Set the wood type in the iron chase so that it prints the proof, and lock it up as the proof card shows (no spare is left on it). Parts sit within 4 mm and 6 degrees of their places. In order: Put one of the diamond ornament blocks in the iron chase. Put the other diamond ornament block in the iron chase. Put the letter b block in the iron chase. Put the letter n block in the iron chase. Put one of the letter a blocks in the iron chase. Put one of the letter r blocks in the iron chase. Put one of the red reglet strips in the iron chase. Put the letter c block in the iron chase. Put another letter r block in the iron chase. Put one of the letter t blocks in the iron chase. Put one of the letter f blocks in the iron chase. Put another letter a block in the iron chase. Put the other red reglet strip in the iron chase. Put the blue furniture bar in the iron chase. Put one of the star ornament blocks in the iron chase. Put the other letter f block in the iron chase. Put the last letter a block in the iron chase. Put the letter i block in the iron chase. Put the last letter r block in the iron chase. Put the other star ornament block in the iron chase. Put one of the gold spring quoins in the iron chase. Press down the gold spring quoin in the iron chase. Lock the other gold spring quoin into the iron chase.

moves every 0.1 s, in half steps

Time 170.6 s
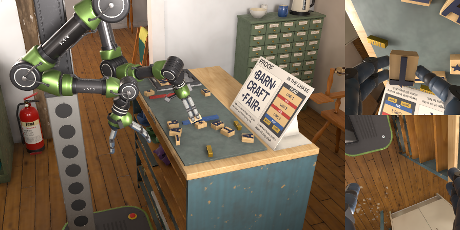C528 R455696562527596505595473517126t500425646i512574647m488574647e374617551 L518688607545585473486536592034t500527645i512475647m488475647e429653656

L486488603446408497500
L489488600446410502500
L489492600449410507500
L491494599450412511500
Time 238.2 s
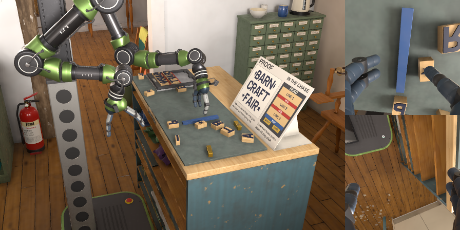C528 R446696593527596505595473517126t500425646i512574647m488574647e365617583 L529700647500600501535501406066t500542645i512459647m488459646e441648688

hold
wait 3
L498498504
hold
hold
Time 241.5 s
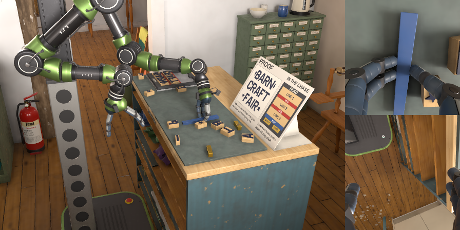C528 R447696593527596505595473517126t500425646i512574647m488574647e365617583 L532712648500600501536501407018t500519646i512484647m488484647e444646688

L498472501t500487495i500509497m500507497
L497454499t500485494i500511496m500510496
L498446504500498500500
L494448513500496500500t500487495
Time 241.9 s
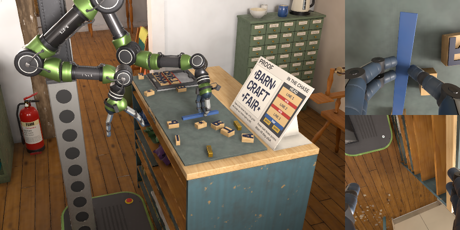C528 R447696593527596505595473517126t500425646i512574647m488574647e365617583 L532705649500600501536501407015t500516645i512484647m488484647e443647688

L491454534500488500500
L488456558500482500500
L482460586500472500500
L478464615502462499500
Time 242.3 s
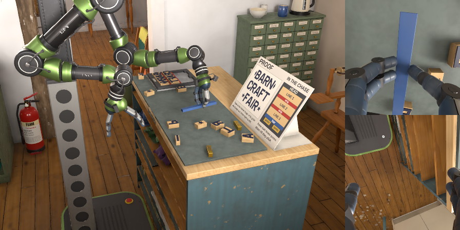C528 R447696593526596505595473517126t500425646i512574647m488574647e365617583 L530698659500600501547500412015t500516645i512484647m488484647e439649691

L473470633503456501500
L473478640503452501500
L474484642503452501500
L476490642503452501500
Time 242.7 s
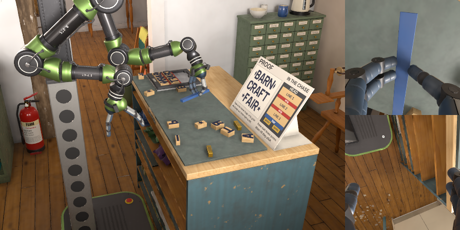C528 R446695593527596505595473517126t500425646i512574647m488574647e365617583 L526694683500600501570501428015t500516645i512484647m488484647e430652697

L476492642503452501500
L475494641503450501500
L473494640504450499500
L471498641504452499500
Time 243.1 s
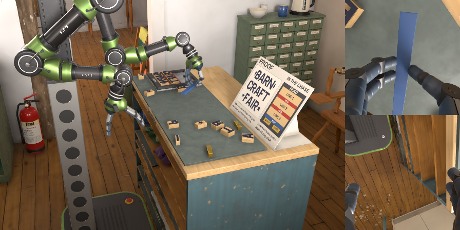C528 R446695593527596505595473517126t500425646i512574647m488574647e365617583 L522693707499600502587502451015t500516645i512484647m488484647e424653700

L470498644504452499500
L473498645504452499500
L473496645504452499500
L473494645504452499500
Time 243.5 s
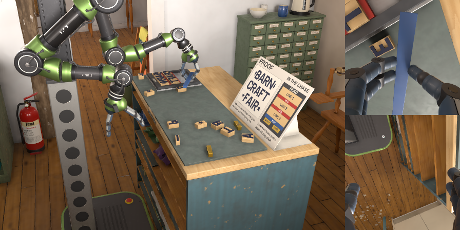C528 R446695594527596505595473517126t500425646i512574647m488574647e365617583 L517693732499600503597502478015t500516645i512484647m488484647e422653703

L474496646504452499500
L474498646504450499500t500488496i500512495
L475504644503450498500
L474512642503452498500
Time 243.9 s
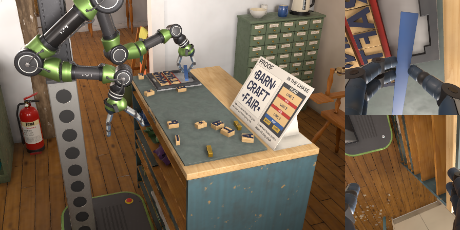C528 R446695594527596505595473517126t500425646i512574647m488574647e365617583 L513693757499600504600501507015t500516645i512485647m488484646e424653708

L474518632504456499500
L477522614504462499500
L481526587504470499500
L486530559503478498500
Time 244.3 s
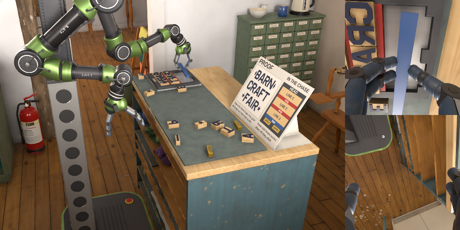C528 R446695594527596505595473517126t500425646i512574647m488574647e365617583 L509698776498600505596501528015t500517645i512485646m488484646e427651714

L491526534
hold
L499504506503498501500
hold
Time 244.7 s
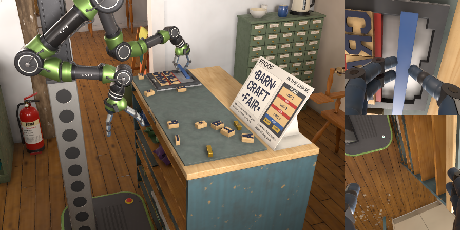C528 R446695594527596505595473517126t500425646i512574647m488574647e365617583 L509700779498600506595500532015t500517645i512485646m488484646e427651715

hold
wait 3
L501498497
L499498496
hold
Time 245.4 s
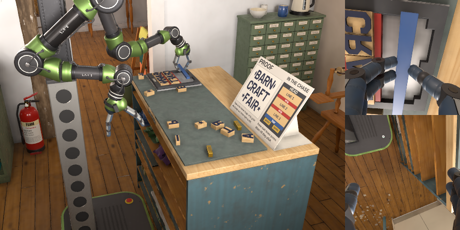C528 R446695594527596505595473517126t500425646i512574647m488574647e365617583 L509700779498600506595500532015t500517645i512485646m488484646e427651715

hold
hold
L497508502497498499500
L496520505496498501500
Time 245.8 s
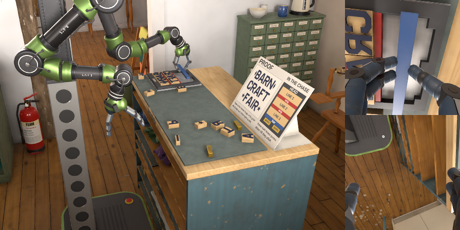C528 R446695594527596505595473517126t500425646i512574647m488574647e365617583 L509701779498600505594500533015t500517645i512485646m488484646e427651715

L496526505496498501500
L498526501
L499522498
L501520497
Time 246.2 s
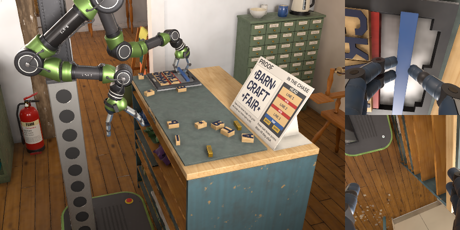C528 R446695594527596505595473517126t500425646i512574647m488574647e365617583 L508706779497600504594501533015t500517645i512485646m488484646e427651715

L501514494
L502508492
L500504493499500498500
L501502497497500499500
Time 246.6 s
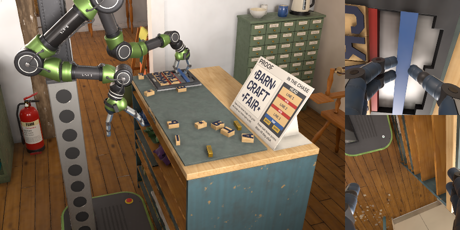C528 R446695594527596505595473517126t500425646i512574647m488574647e365617583 L509707779498600504594501533015t500517645i512485646m488484646e427651715

L499506498493500497500
L498510501491500497500
L498514501491500497500
L498512501
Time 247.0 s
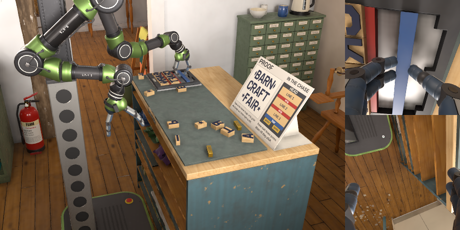C528 R446695594527596505595473517126t500425646i512574647m488574647e365617583 L509709779499600499594501533015t500517645i512485646m488484646e428650716

L499510498
L499506498
hold
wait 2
L499496498t500494498i500506498m500505498
